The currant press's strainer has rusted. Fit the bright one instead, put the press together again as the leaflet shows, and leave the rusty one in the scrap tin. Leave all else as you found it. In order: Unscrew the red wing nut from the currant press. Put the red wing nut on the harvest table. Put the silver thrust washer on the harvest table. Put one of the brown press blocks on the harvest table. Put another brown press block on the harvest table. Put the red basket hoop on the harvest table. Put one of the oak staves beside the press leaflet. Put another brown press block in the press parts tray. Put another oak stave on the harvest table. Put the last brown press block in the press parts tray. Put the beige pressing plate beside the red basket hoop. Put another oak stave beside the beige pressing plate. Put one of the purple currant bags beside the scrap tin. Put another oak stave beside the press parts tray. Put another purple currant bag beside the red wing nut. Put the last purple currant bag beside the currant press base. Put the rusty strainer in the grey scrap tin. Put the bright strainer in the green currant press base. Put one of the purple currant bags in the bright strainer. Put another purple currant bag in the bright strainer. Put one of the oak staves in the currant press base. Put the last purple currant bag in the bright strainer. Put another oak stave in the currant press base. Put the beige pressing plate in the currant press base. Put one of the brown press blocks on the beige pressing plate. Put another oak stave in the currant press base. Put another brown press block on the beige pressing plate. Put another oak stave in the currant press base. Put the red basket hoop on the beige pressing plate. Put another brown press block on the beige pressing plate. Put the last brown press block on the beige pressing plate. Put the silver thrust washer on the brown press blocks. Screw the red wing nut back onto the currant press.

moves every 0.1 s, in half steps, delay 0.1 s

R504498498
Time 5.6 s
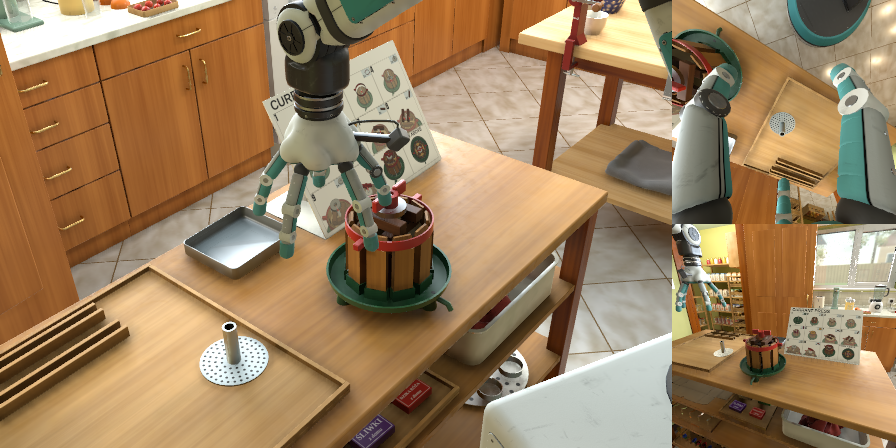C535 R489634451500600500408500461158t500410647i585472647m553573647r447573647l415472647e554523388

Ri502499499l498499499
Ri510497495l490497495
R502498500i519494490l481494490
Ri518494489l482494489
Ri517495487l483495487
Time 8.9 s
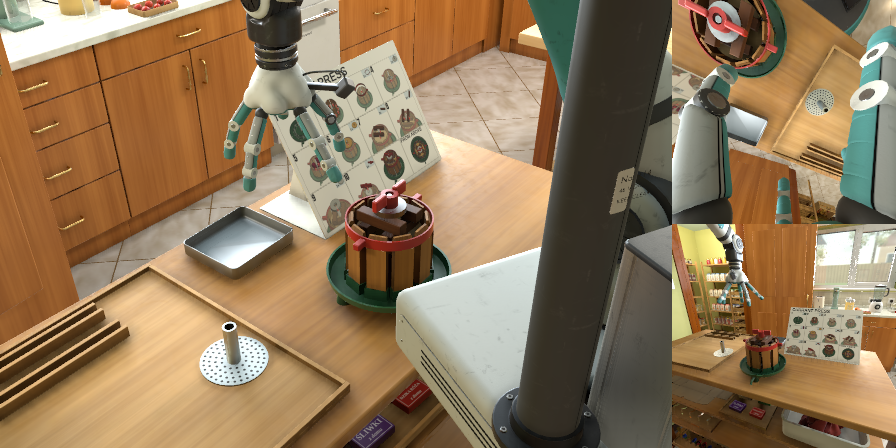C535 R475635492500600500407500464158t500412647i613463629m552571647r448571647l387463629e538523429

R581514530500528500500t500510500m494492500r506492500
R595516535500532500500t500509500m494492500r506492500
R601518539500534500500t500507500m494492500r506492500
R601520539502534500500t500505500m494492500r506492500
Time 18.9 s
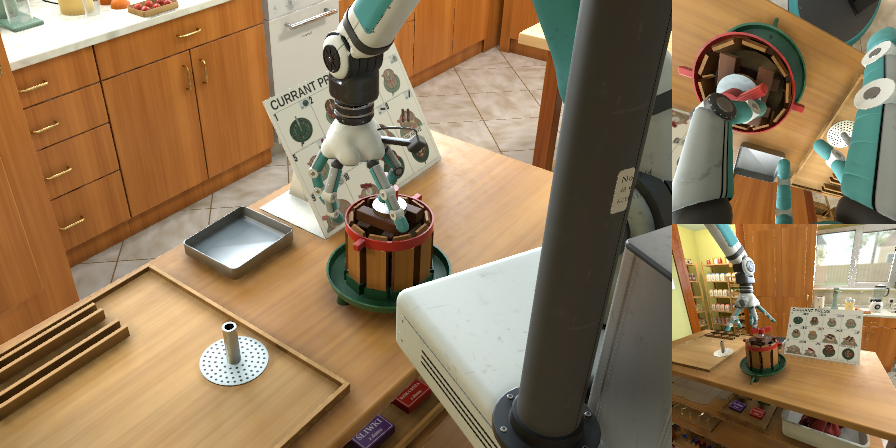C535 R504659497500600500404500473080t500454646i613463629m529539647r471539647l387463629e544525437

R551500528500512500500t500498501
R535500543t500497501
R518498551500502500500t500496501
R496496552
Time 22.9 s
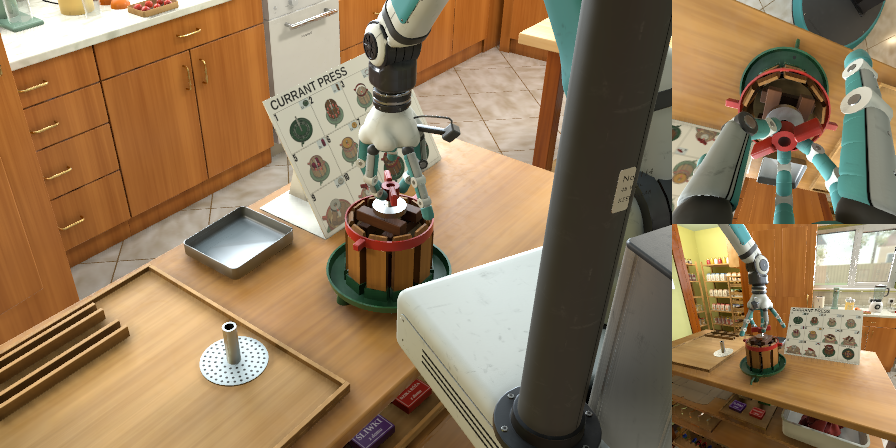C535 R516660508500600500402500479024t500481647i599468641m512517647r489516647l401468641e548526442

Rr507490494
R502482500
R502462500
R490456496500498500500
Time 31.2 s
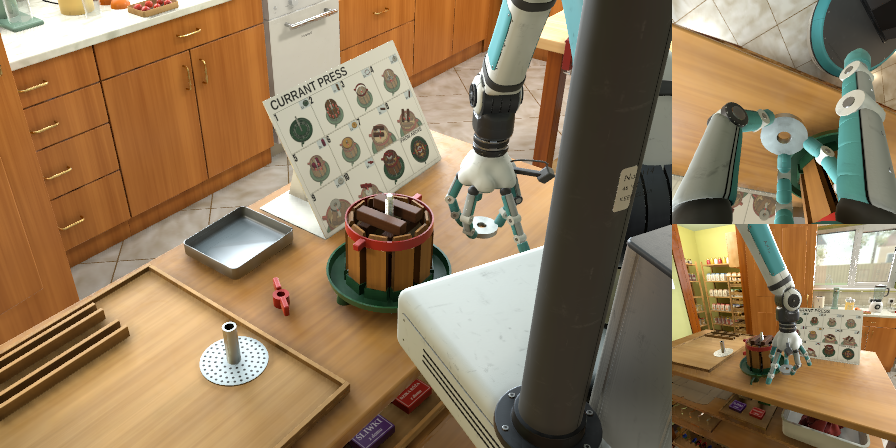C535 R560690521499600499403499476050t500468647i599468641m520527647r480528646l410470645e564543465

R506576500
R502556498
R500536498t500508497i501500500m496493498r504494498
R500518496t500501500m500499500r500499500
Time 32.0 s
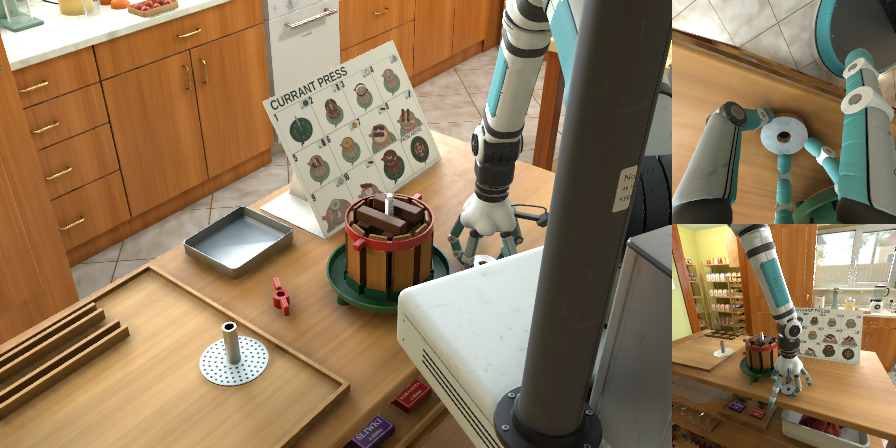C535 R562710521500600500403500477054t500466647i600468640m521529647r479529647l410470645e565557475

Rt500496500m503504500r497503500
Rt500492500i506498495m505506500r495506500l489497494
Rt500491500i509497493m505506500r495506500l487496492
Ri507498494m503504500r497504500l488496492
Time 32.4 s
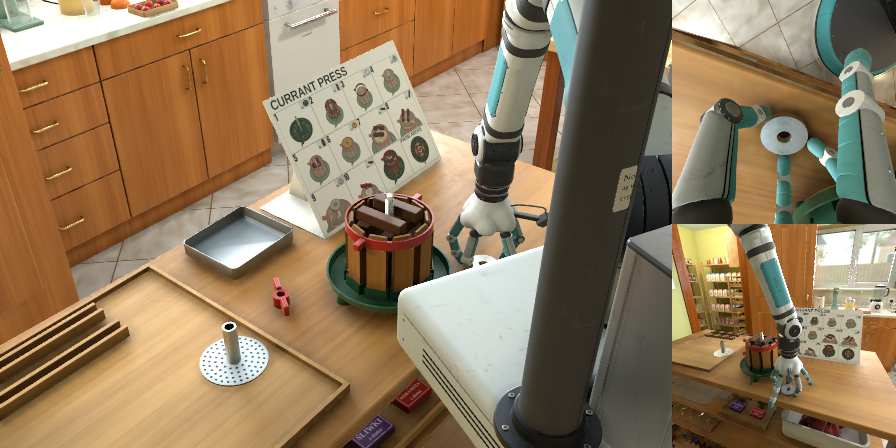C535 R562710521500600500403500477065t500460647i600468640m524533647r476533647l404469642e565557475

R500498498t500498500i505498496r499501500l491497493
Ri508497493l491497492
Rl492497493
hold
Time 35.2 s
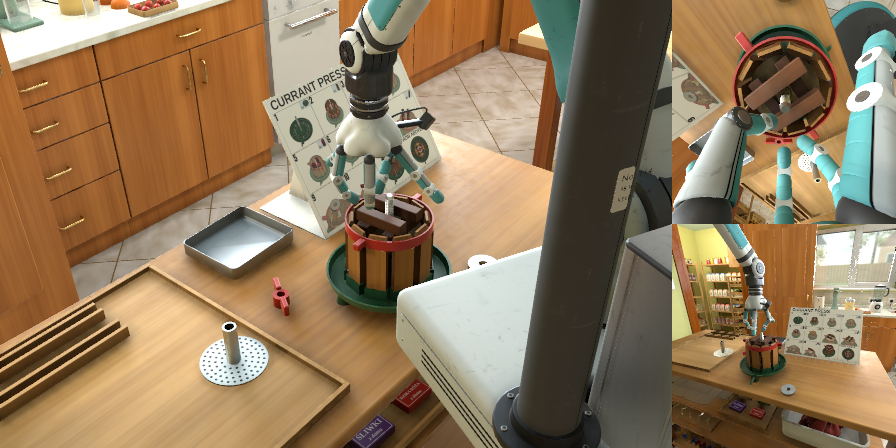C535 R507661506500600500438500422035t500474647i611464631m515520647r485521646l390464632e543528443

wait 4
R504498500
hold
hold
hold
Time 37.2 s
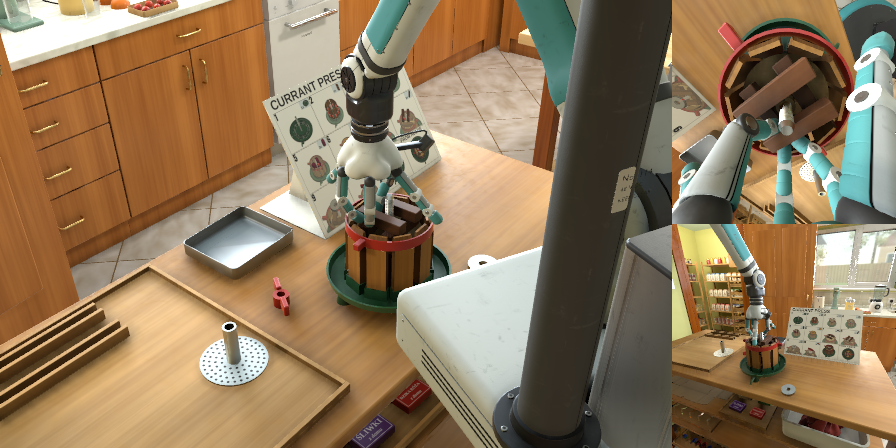C535 R507671507500600500438500422019t500483647i610464632m510515646r490514647l389464631e541532448

R504494500i493502506l506502505
R504478500i494502505r504491495l506502505
R502456498i494502504l506502504
R502430498i497501502m498492496l506502504
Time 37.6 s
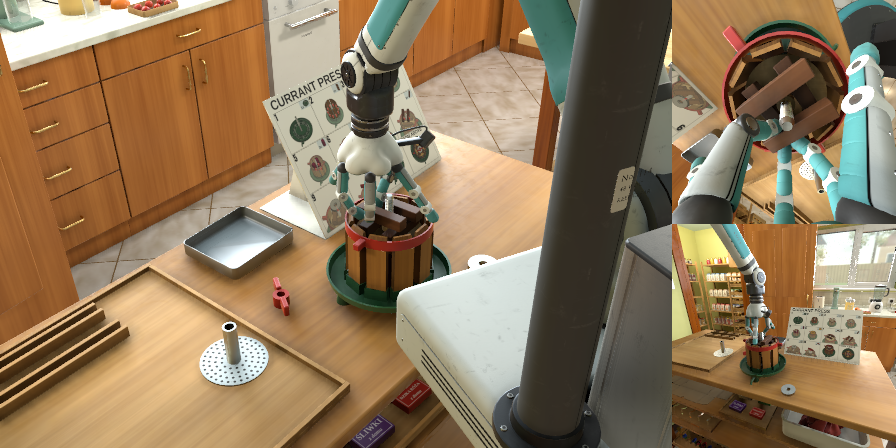C535 R507668507500600500438500422018t500483646i603467638m509514646r491514646l397466637e541531447

R504412502i498501502r503491495l506502504
R508420514500512500500i496501502l507502504
R513442530500528500500i497501502
R518470549498546500500i500500499m498492496r502491496l505502502
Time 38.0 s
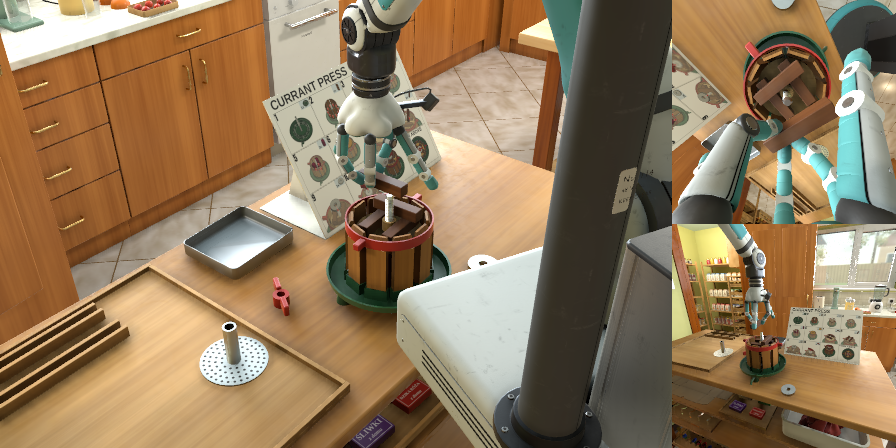C535 R508651510500600500430500429018t500483647i595469643m509514646r491514646l406469643e547525439

R520490565498562500500l504502502
R522502571500568500500l504501502
R524506571502568500500
R526508571500570500500
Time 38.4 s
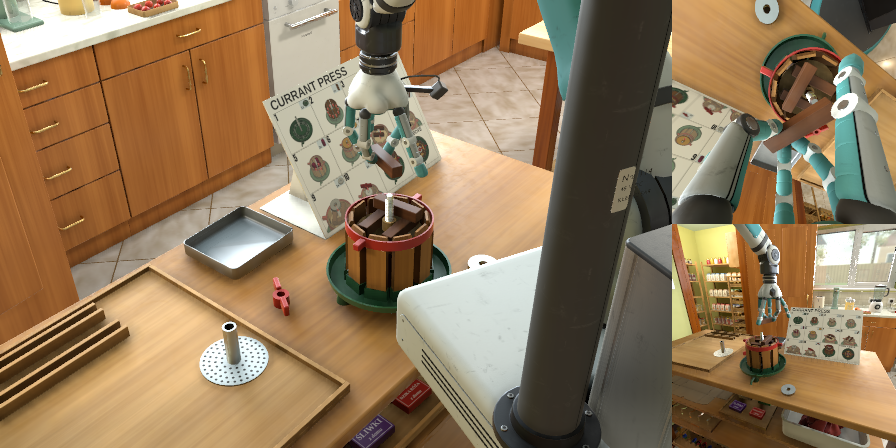C535 R512650525500600500404500471018t500483647i595469643m509514646r490514646l410471645e547530448

R524510573500570500500
R526516571502570500500m499491496r502490496
R528522567502570500500
R532528563500568500500
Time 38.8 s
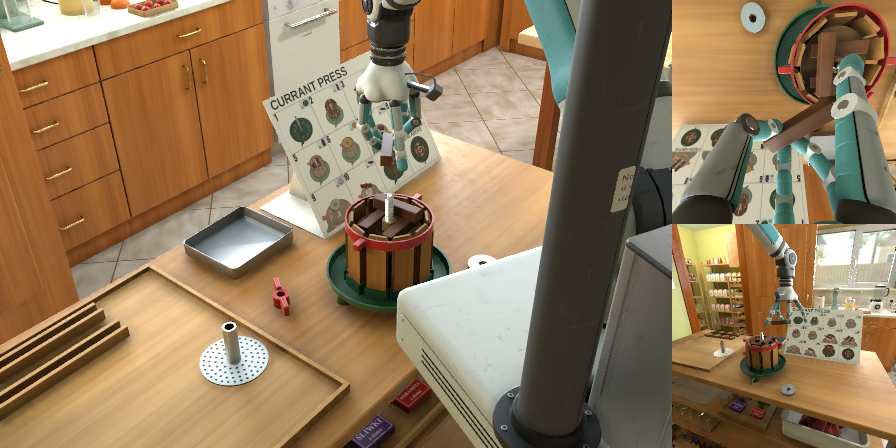C535 R517653540500600500402500518018t500483647i595469643m509514646r490514646l411471645e547537456

R538534559500566500500
R544546555502566500500
R550554549502562500500
R555564538502558500500
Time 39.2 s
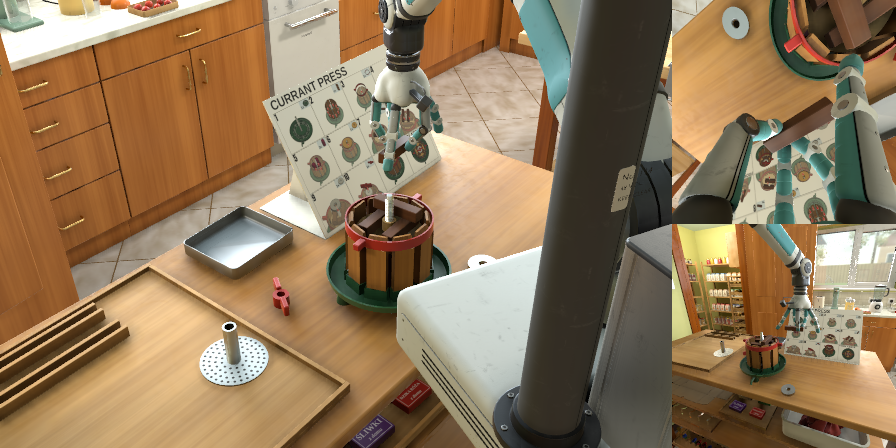C535 R525663553500600499423500564018t500483647i595469643m510514646r491514646l411471645e549548467

R557572530502554500500r501490496
R551580522502546500500
R543586519502536500500
R532590511500526500500m500491497
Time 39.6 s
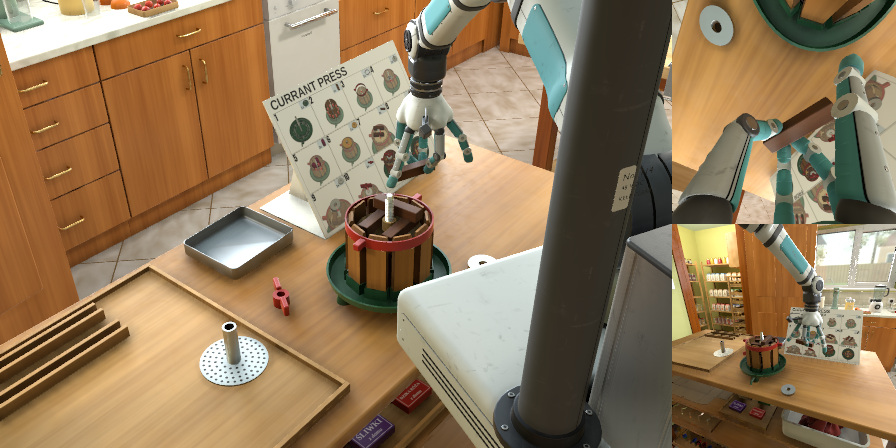C535 R537680560500600500453500588018t500483647i595469643m510514646r490514647l411471645e553559475

R522590505500516500500
R510586502502508500500
R502580500
R500566498m500491496r500490496
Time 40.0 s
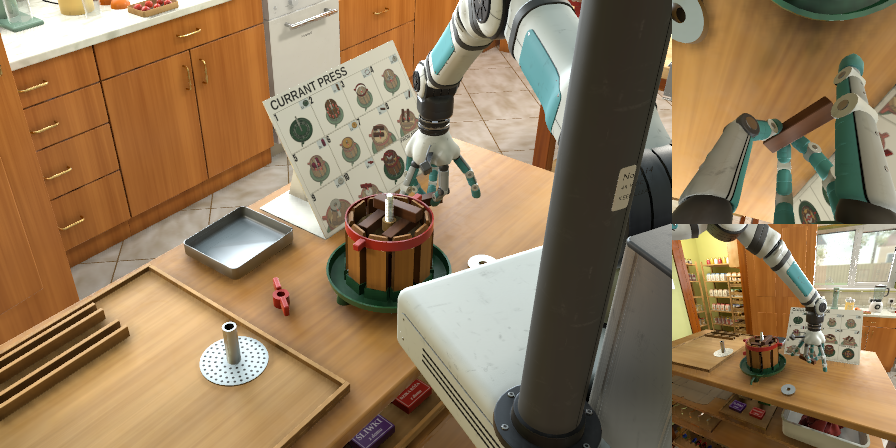C535 R540702561500600500463500593018t500483647i595469643m510514646r490514647l411471645e554577482

R502548498t500509495i504499497m499494497r501493497
R502526498t500503499i501500499m500498499r500497499
R502512498t500500499i501500500m500501500r500501500
Rt500500499m501501500
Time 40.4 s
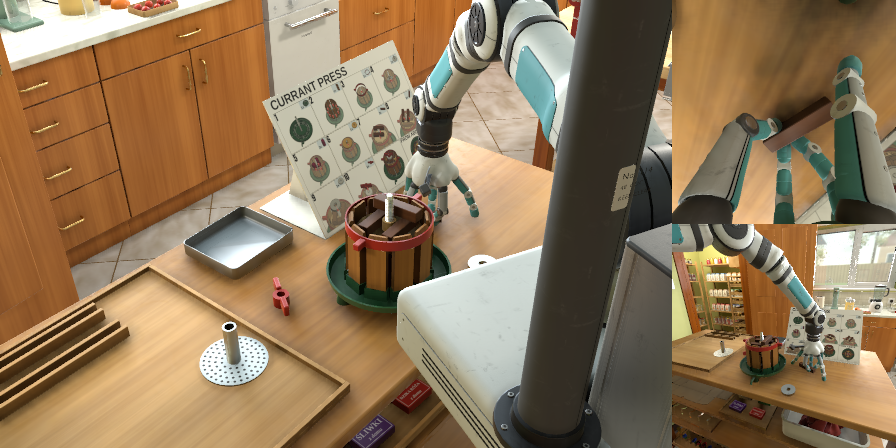C535 R541710561500600500463500593019t500482647i593470644m510514646r490514647l411471645e554582483

Rt500500499r499501500
Rt500499500m501501500
Rt500497500i504499498m503502500r497503500l496499498
Rt500493500i508497495m505505500r495505500l489497494
Rt500492500i511496492m505506500r495507500l487496492
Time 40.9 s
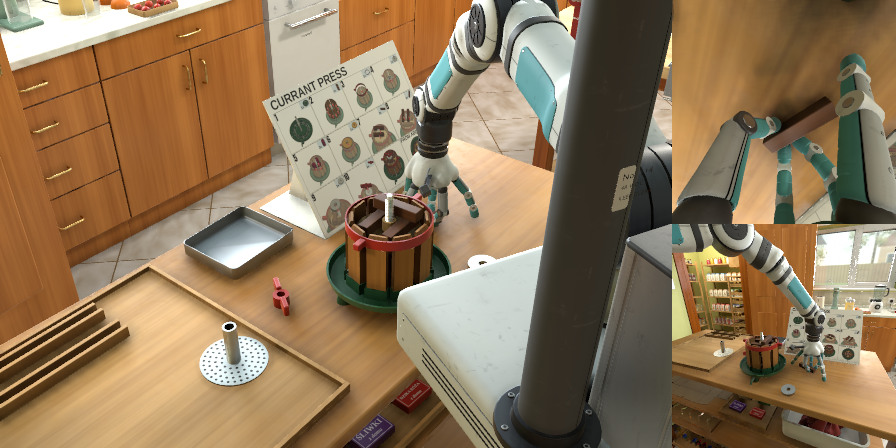C535 R540710561500600500463500593025t500479647i597469642m512516646r489516647l409470644e554582483

R500498498t500495500i508497494r496505500l487496492
R500498496i506498495l488496491
Ri505498496l490497492
R500496498i506498494
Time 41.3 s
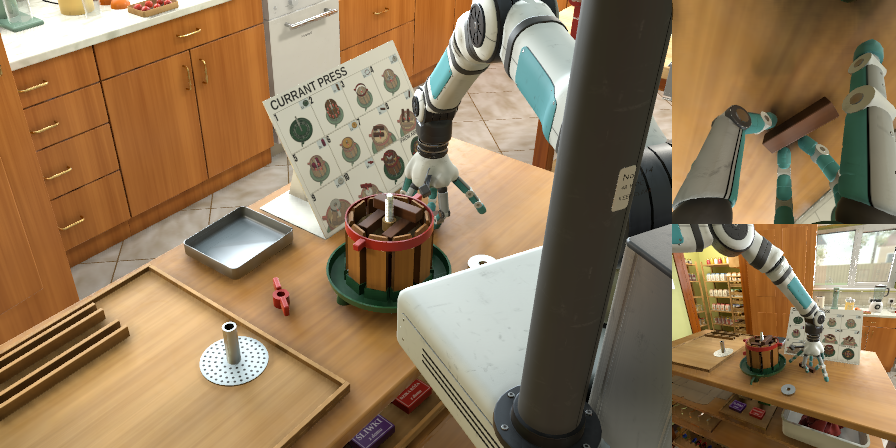C535 R540710561500600500463500593038t500472647i606465635m516521646r484522647l394466635e554582483

Ri507498494m500501500
Ri506498494l498499498
R502488498i504499496
R502468498i503499497
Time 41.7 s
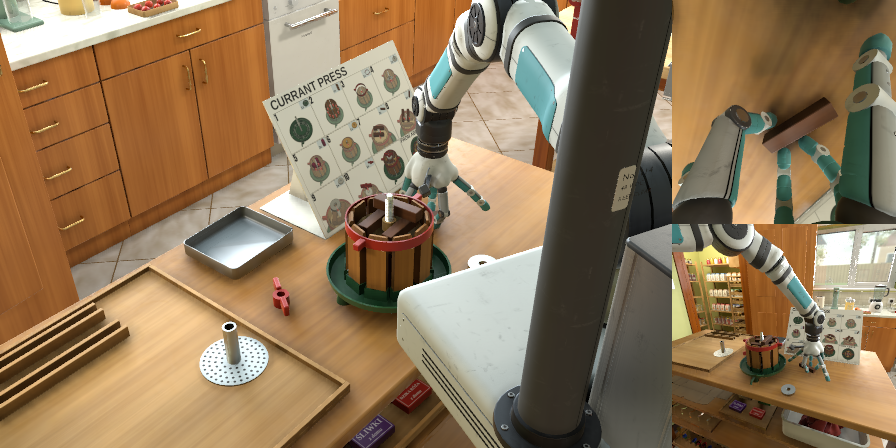C535 R540710561500600500463500593039t500472647i610464632m516522646r484522647l388464630e554581483

R500442498i502499498
R500418496500502500500
R498402486500506500500i504499496
R491398472498514500500
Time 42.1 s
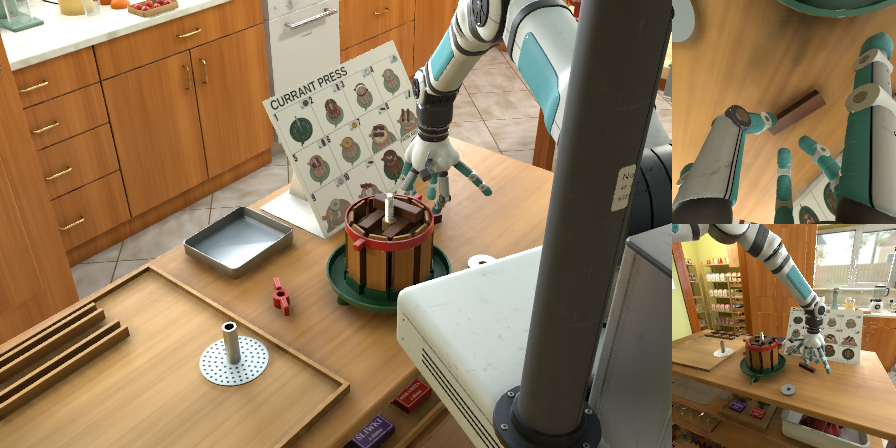C535 R540695561500600501464499593039t500472647i610464632m516522646r484522647l388463629e555568479

R485404456498524500500t500501500i503499497r501499500
R482414443500534500500t500505498i501500499m498497499r502497498l501501502
R480426431500542500500t500501500i502499498m500499500r501499500l499500500
R476436421498548500500t500502499m499499499r501498499l501500500
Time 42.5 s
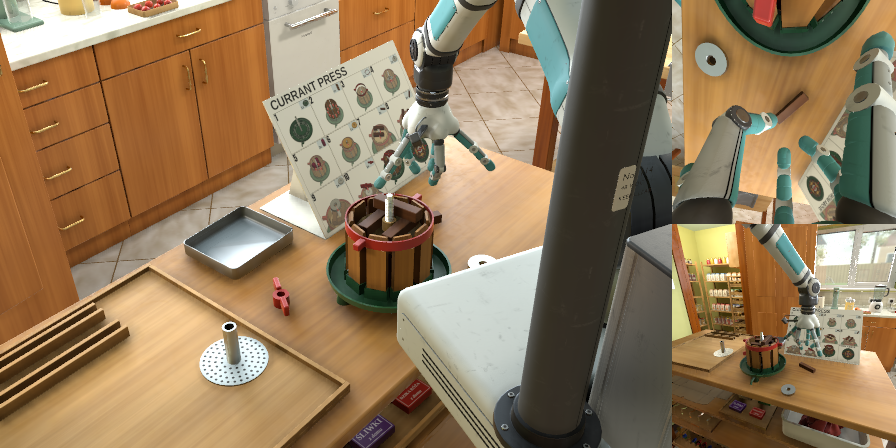C535 R537677552500600501481499598037t500474646i610464632m516522646r485521646l387463629e554553472

R473440417498548500500t500504499i501500499m498497499r503496499l502501502
R473442417498550500500t500499501i503499497m500500501r500500501l499500499
R473442415498550500500
R475442415498548500500t500497501
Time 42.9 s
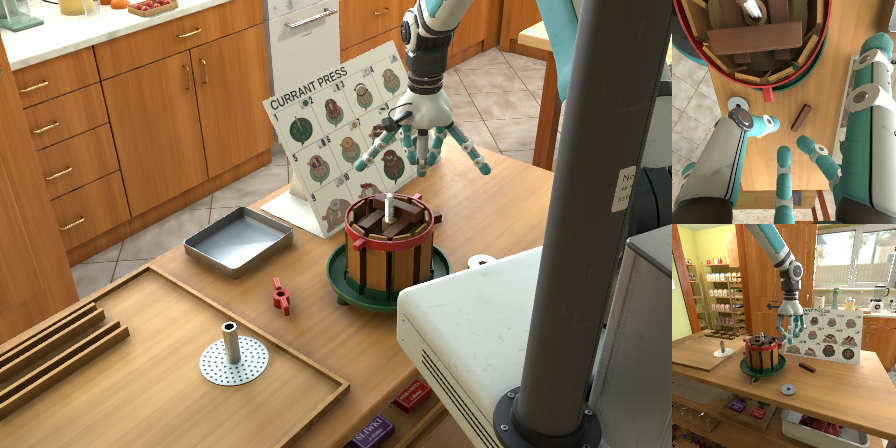C535 R531664535500600501518499598031t500477645i610464632m514520646r486519646l388464630e553537458

R475450417498548500500
R476462423498546500500
R480486437498536500500
R489516458498524502500
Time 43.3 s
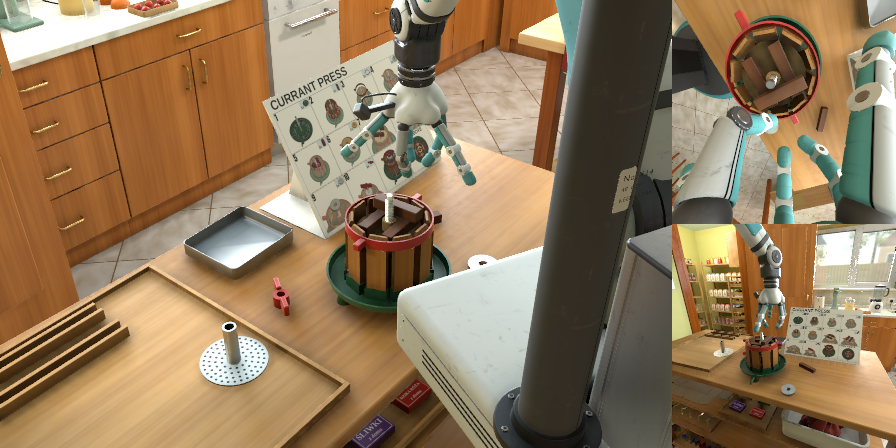C535 R526653516500600501552499585035t500474647i611464631m515521647r485520647l387464629e553525442

R495534478500514502500
R500540490
R502532496
hold
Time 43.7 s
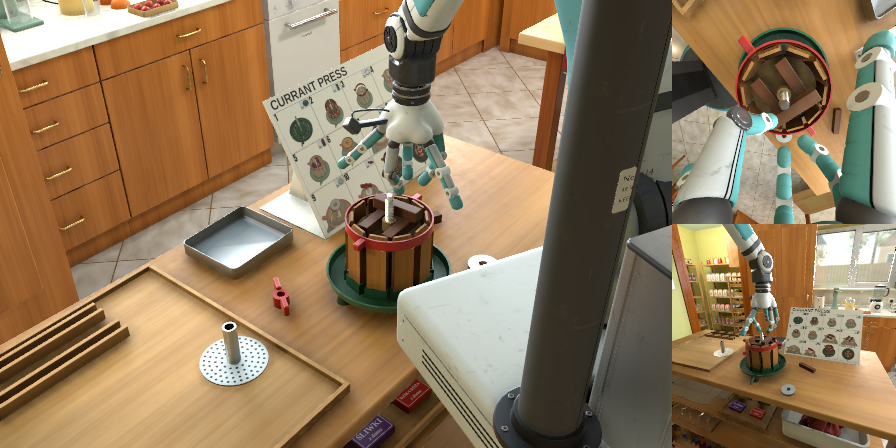C535 R524660510500600500562500578035t500474647i611464631m515521647r485520647l387464629e551526443

hold
R504498498500500500500
hold
R502510500
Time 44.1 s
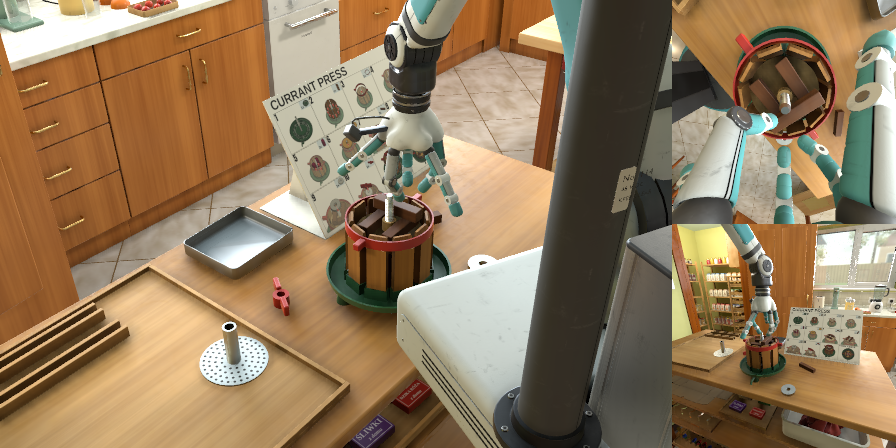C535 R524661510500600500562500578035t500474647i611464631m515521647r485520647l387464629e551526443

R502528500
R502540500t500503500m498497500r502497500
R502540500t500505500m497496500r503495500
R502530498t500505500m497495500r503495500
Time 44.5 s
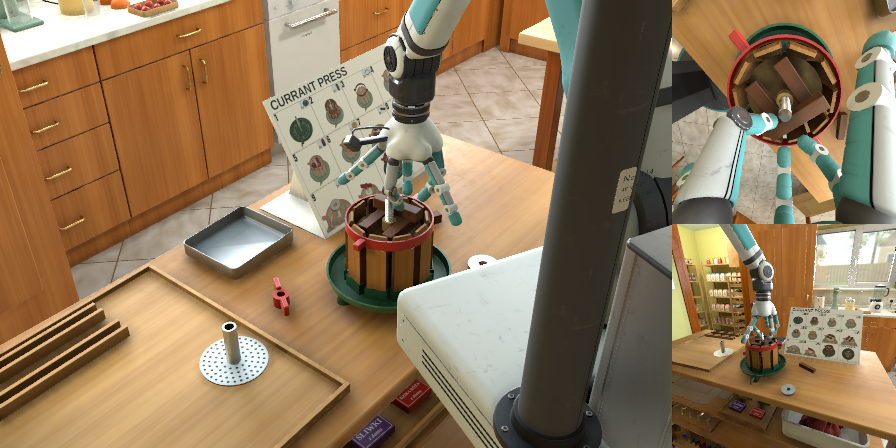C535 R524667510500600500562500578034t500475647i611464631m515521647r485520647l387464629e549529447

R504514498t500505500m497495500r504495500
Rt500505500m497495500r504495500
R502500498t500505500m496495499r504495499
Rt500500499m496495500r501499499
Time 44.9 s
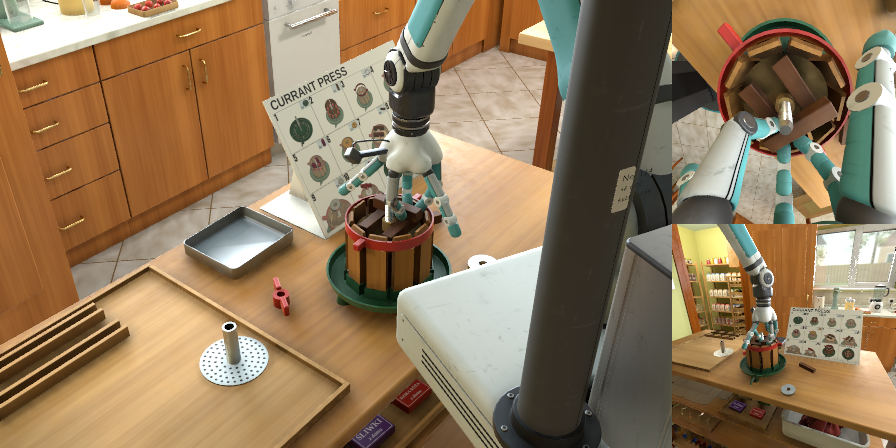C535 R524671510500600500562500578022t500481647i611464631m511515647r489515648l387464629e548531449

Rt500504497i501500499m498497497r503495497l501500501
Rt500509495i498501501m497494496r504492496l505501504
Rt500513494i495502504m496493495r505491495l506502505
Ri494502505l506502505
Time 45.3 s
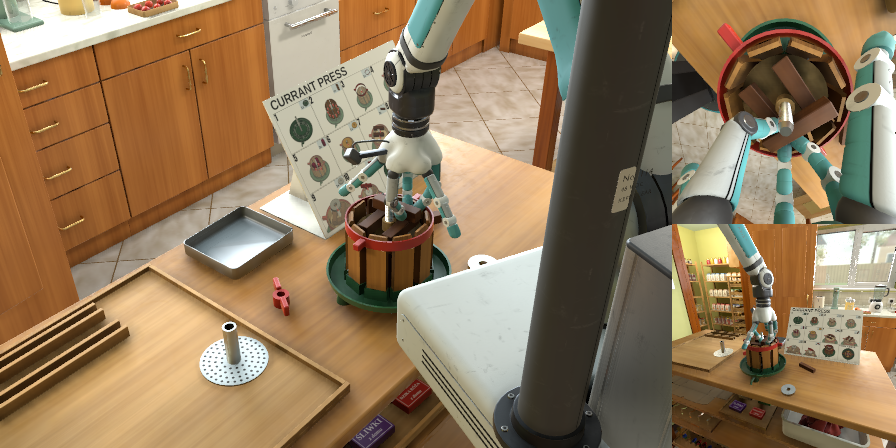C535 R524672510500600500562500578018t500481646i610464632m509513646r491513647l389464630e548531449

R502486500i495501504m497492496r504491495l506502505
R502466498l506502505
R502440498i499500501l506502504
R502418498i499501501r503490495l506502504
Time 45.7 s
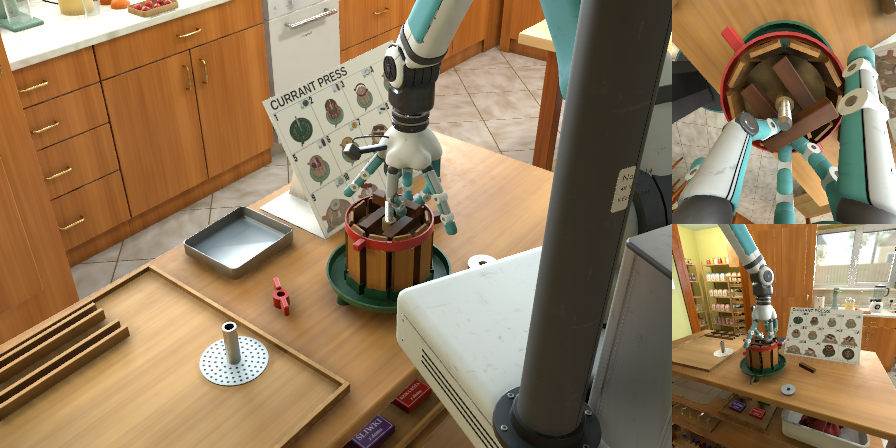C535 R524668510500600500562500578017t500482646i601467639m509513646r492513647l396466637e549529447

R508420506498502500500m498492496l506502504
R519444517498504500500t500511494l507502504
R535480537500508500500l507502504
R556516554500514500500i499500500r502490495l506502503
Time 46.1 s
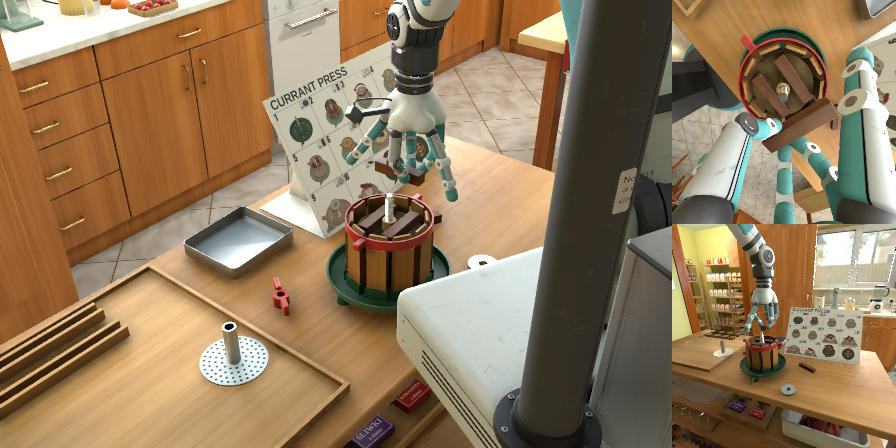C535 R525653512500600500563500577017t500482647i600468640m509513646r492513647l404469641e553524440

R570542570500518500500l505502502
R576558578500520500500
R578564578500520500500i496501502m499491496
R578566576502520500500i494502503
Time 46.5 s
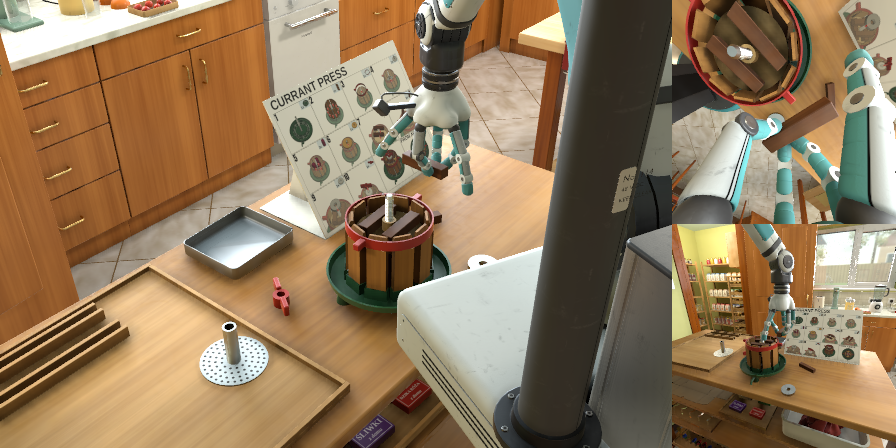C535 R541663529500600499574501567017t500482647i599468640m509513646r492513647l411471645e558535457

R578566578502520500500
R578566578502520498500i495502503r501490496
R578566580502520498500i495502502m499492496
R578568580502520500500
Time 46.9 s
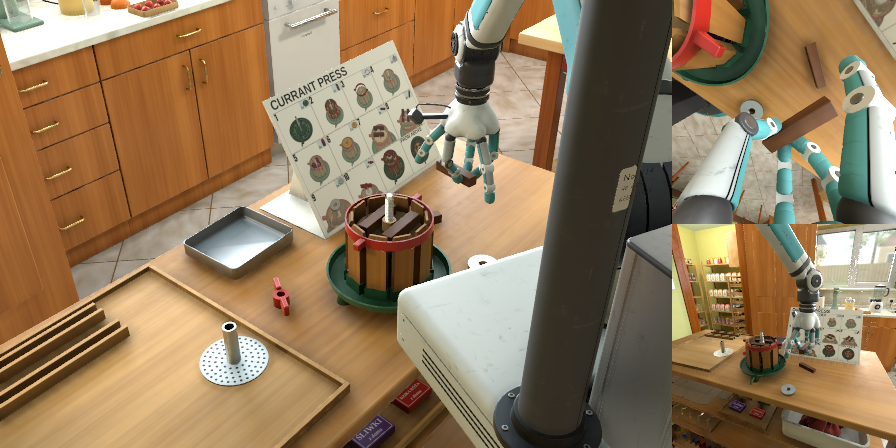C535 R556676545500600499582501557017t500482647i593470643m509513646r492513646l411471645e563546468

R576570578504520500500
R572570574504518500500
R562570564502516500500
R550576551502512498500
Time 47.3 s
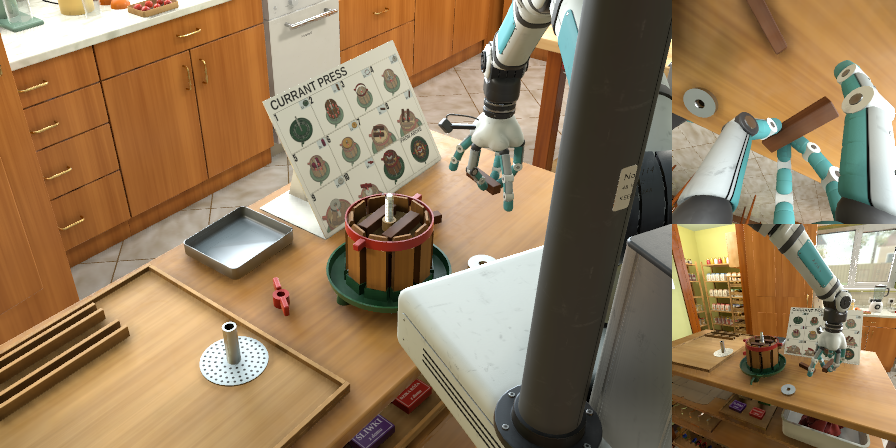C535 R572691562499600499590501544017t500482647i589471645m509513646r491512647l411471645e571568480

R531572533502508498500m500492497
R512558514
R500536502t500506497m500496498r500495498
R498518498t500499500m499500500r500499500
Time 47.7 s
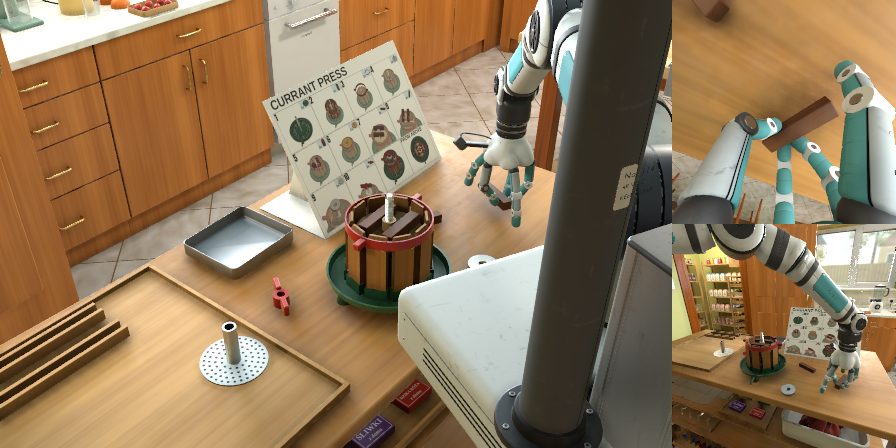C535 R580707570500600499593501538017t500482647i589471645m509513646r491512647l411471645e575588485

R498506498m500501500r500501500
Rm501501500r499501500
Rt500500499
R500498498t500499500i502499499m502501500r498501500l498499499
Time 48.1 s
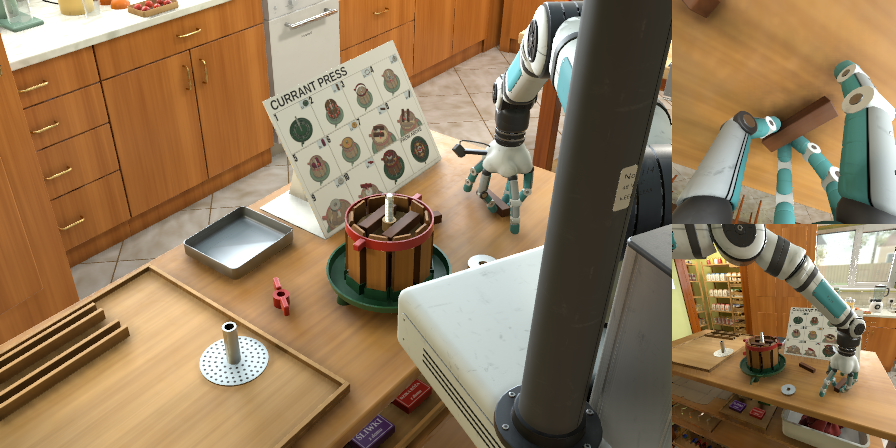C535 R580710570500600499593500538020t500480647i589471645m509514646r491514647l411471645e575590486

Rt500495500i504499498m504504500r496505500l496499498
R500496498t500492500i514495493m506507500r494508500l487496493
R500478498i516495491m505507501r494507500l484495491
R498456498t500497500i513496491r496505500l488496492
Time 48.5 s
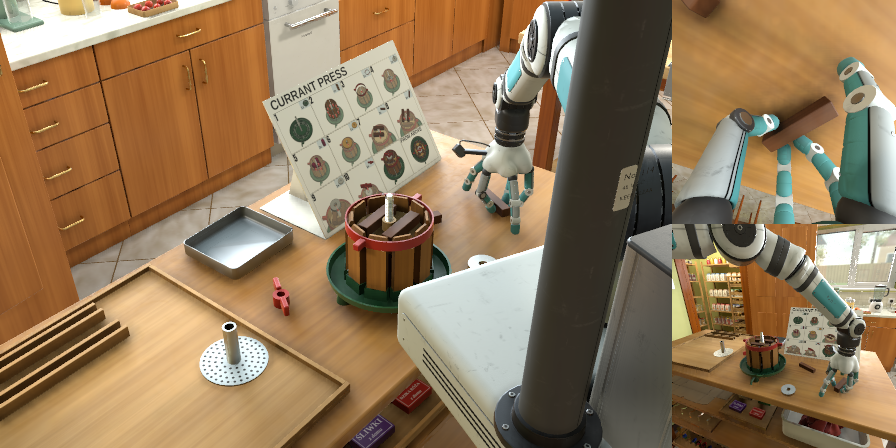C535 R580709570500600500593500538033t500473647i599468640m514519646r486519647l403469641e574589486

R494432488500504500500i508497494l489496492
R485416474500510500500i507497494
R473410455500516500500t500497500i505498495m503504500r498503500l494498495
R460416435500524500500t500493500i503499497m505507500r496506500
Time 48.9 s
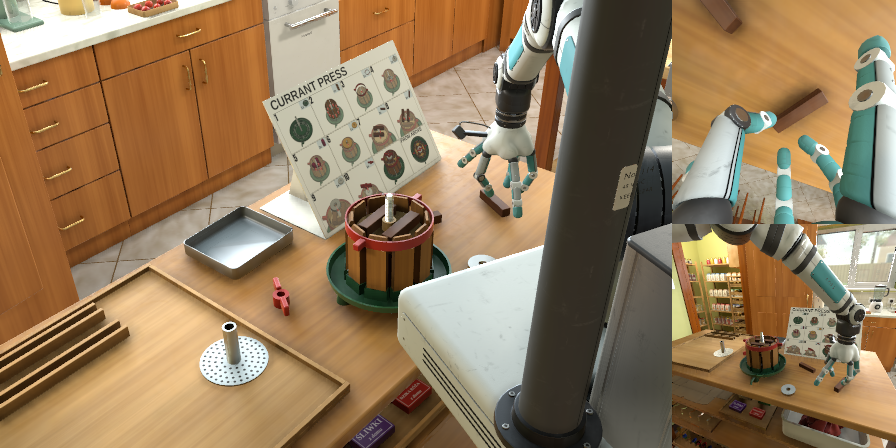C535 R578696568500600500594500535040t500472647i609464632m516522647r484522647l390464632e574576483

R454422421500528500500t500490500i502500498m506509500r494508500
R451426417498530500500t500490500i502499498m507509500r493509500
R449430416498532500500t500490500m507509500r493510500
R445434414498534500500t500489500i504499496m507509500r493510500
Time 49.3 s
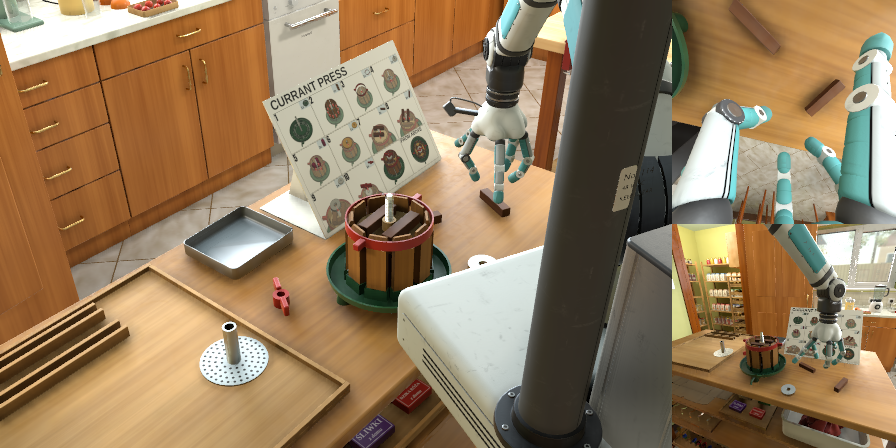C535 R567677550500600501599500512063t500460647i610464632m523532647r477531647l388464630e567547469

R439440416498536502500t500489500m507510500r493510500
R432444420498536502500t500489500m507510500r493509500
R424450424498536500500t500489500m507510500r493509500
R416458429498538500500t500489500m507509500r493509500
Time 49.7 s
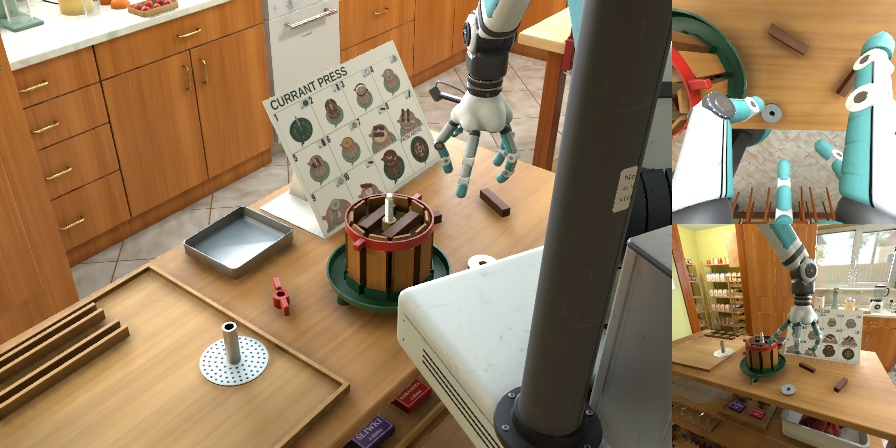C535 R555666534500600501599500488088t500448647i611464631m530542647r470542647l388464630e563535458

R408466435498538500500t500489500m507509500r493510500
R402472441498538500500t500489499m507509499r493510499
R400480443498536502500t500489499m507509499r493509499
R404488447498536502500t500489500m507510500r493509500
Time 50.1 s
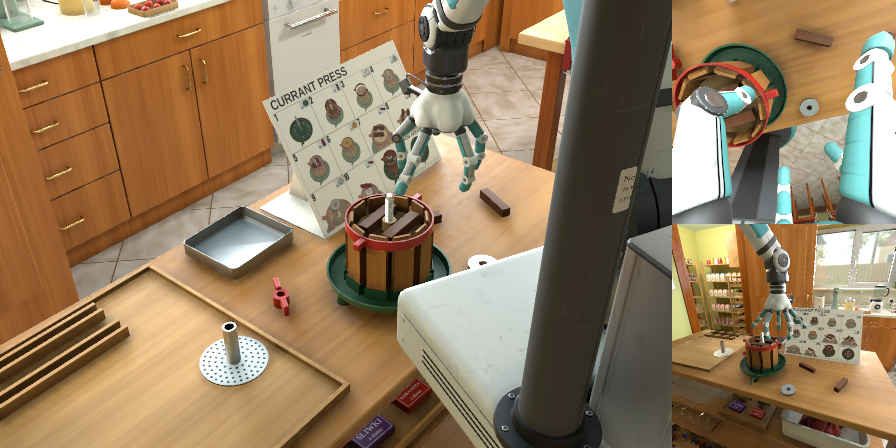C535 R535658519501600501592499460116t500434647i611464631m539553647r461553647l388464630e555527446

R421506454498530502500t500488500m507510500r493509500
R441524466500524502500t500490500m506509500r494509500
R467538479500514502500t500490500m506509500r494509500
R490540490t500493501m506508500r494508500
